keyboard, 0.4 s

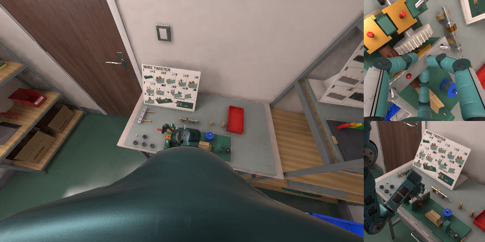R 1 705 313, 11 84 53, 93 -27 25, 20, tips 0 -21 152, 11 6 149, -18 10 152. Base. Camera 817, 0 87 50, 100 0 0

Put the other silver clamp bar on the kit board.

> r3 w1 x15
